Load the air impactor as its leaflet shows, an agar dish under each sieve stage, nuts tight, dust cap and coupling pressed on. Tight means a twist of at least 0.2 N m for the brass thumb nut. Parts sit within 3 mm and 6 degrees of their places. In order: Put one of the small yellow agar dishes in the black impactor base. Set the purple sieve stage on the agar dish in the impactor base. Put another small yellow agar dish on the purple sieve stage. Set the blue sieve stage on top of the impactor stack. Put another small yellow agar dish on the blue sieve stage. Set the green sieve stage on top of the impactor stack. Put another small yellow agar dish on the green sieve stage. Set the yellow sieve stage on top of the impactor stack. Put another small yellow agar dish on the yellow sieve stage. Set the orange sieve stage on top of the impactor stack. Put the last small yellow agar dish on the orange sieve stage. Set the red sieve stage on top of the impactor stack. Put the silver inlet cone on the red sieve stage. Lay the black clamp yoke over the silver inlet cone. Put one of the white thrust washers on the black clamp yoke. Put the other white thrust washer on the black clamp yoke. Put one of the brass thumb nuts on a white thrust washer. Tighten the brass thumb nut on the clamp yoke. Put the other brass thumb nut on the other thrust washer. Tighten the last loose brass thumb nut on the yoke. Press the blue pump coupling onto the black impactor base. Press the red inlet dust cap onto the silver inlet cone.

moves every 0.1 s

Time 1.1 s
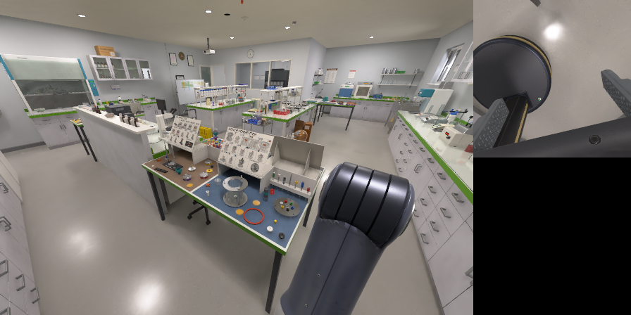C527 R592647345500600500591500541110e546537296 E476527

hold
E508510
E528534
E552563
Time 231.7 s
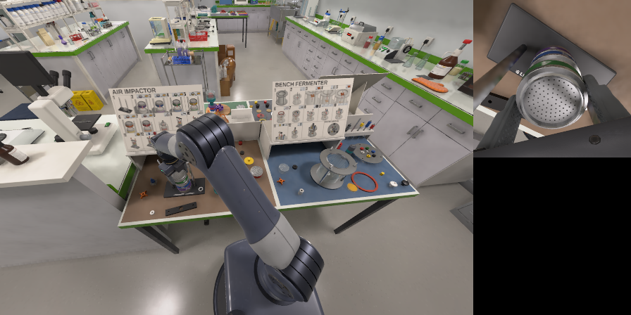C549 R432658361500600500557500582071e485554313 E494549

R502504500500501500500
R502510500
R502511500
R501508501
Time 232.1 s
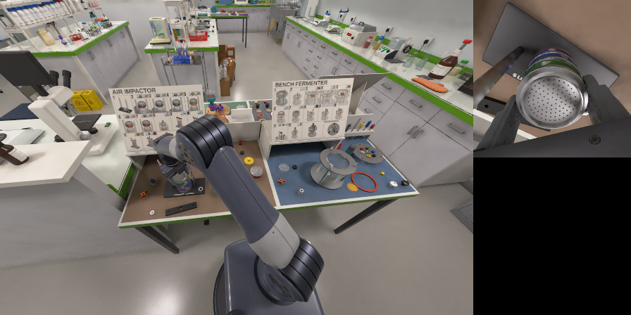C549 R432662361500600500557500582071e484556314 E494549

R502504500
hold
R501500499501500500500
hold
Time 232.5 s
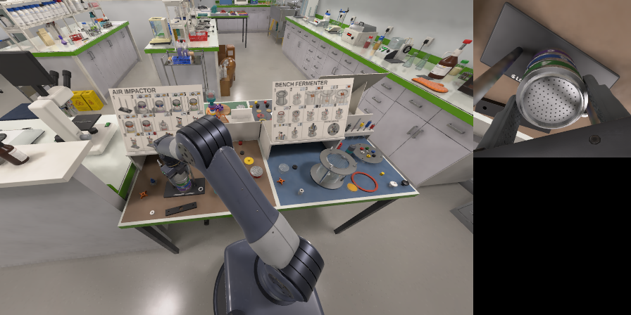C549 R432663361500600500557500582071e483556314 E494549

hold
R501500499500500500515
hold
hold
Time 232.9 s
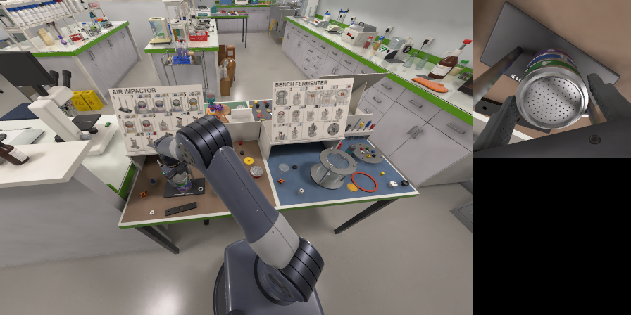C549 R432663361500600500557500582081e483556314 E494549

hold
hold
hold
R501485500
R501470500
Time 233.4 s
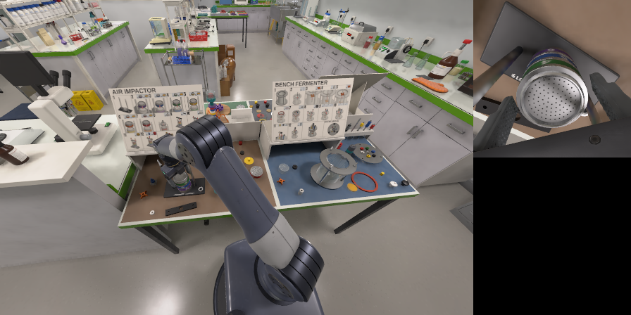C549 R432661361500600500557500582086e484555313 E494549

R501456499
R504448499
R512448498
R523452498
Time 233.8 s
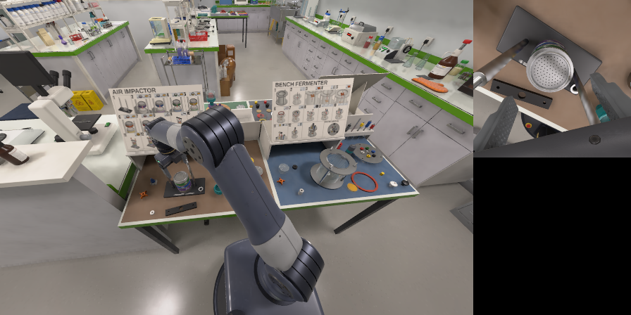C549 R434641361500600500557500582086e491546308 E494549

R536464497
R546476497
R552487497
R554493497
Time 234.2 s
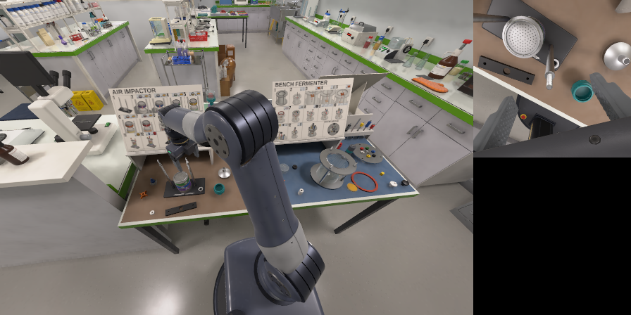C549 R452629360500600500557500582086e504536302 E494549

R557496496
R558496494
R558496493
R557496491
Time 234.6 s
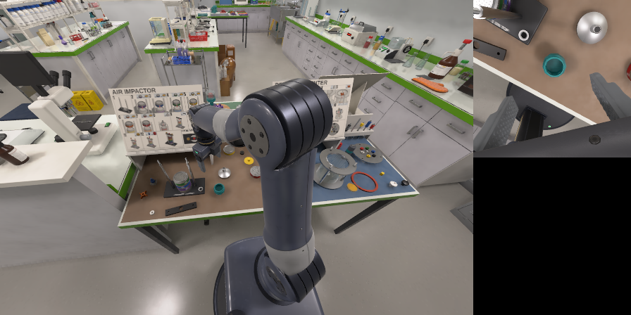C549 R477628358500600500557500582086e517529295 E494549

R556496489
R555496487
R554498485
R553498484
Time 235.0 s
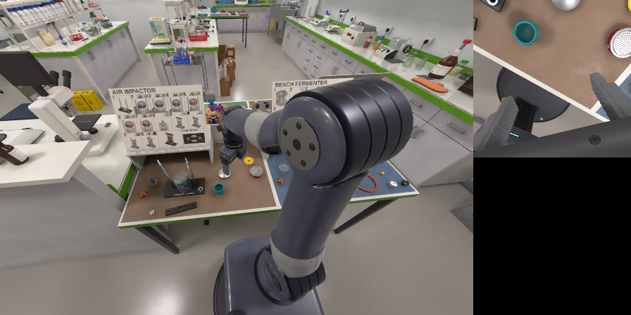C549 R500627352500600500557500582086e528525285 E494549

R552498484
R554499484
R554499483
R553498482
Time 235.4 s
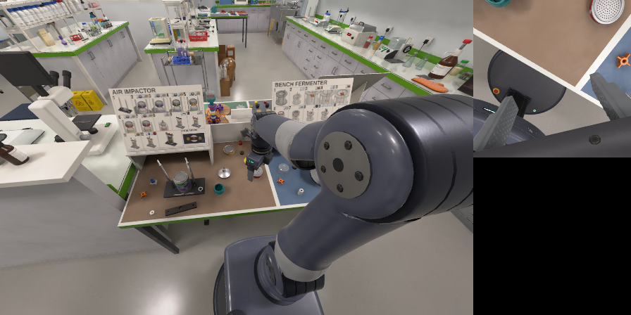C549 R523626345499600500557500582086e534523274 E494549

R552497481
R552496480
R553496479
R553497479
